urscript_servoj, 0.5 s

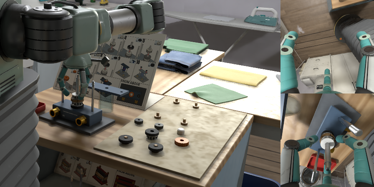R joints 92 30 -103 96 -118 94 60, 517 -138 963, 0 0 -100, -92 38 0, 50, tips 0 -33 147, 28 16 147, -29 17 147. L joints 112 59 -83 125 -113 131 -68, 360 276 1176, 0 0 -100, 0 -100 0, 142, tips 0 82 147, 71 -41 147, -71 -41 147. Torso joints 427. Base. Camera -762 -519 1429, 94 12 -33, 15 -99 7
servoj([1.6075, 0.5234, -1.7896, 1.6715, -2.0536, 1.6338, 1.0462]) # right
rq_move(165) # right
set_thumb([0.000, -0.033, 0.147]) # right
set_index([0.028, 0.016, 0.147]) # right
set_middle([-0.029, 0.017, 0.147]) # right
servoj([1.9578, 1.0343, -1.4557, 2.1830, -1.9716, 2.2808, -1.1859]) # left
rq_move(0) # left
set_thumb([0.000, 0.082, 0.147]) # left
set_index([0.071, -0.041, 0.147]) # left
set_middle([-0.071, -0.041, 0.147]) # left
set_torso([0.427])
set_base([0.000, 0.000, 0.0000])

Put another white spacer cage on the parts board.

servoj([1.6060, 0.5215, -1.7896, 1.6693, -2.0543, 1.6329, 1.0464]) # right
rq_move(185) # right
set_thumb([0.000, -0.027, 0.147]) # right
set_index([0.024, 0.014, 0.147]) # right
set_middle([-0.024, 0.014, 0.147]) # right
set_base([0.000, 0.000, 0.0003])
